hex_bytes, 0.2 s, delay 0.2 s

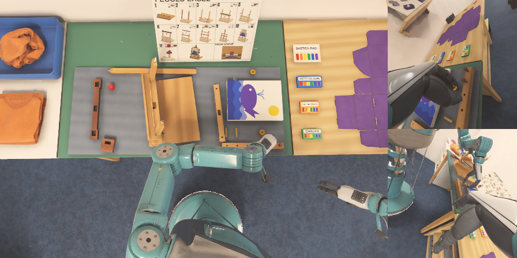R 532 1014 -68, 0 100 0, -86 0 51, 96, tips 15 -12 123, 21 106 124, 4 106 125. L 274 1045 114, 0 100 -1, -72 -1 -69, 22, tips 16 -28 125, 24 -65 126, 7 -66 126. Base. Camera 1154, 0 98 18, 100 0 0

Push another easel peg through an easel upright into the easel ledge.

80080080080080080000080080080080080080080080080084877F86A7FA7E57ECC4F800800800800800800800800800800800800
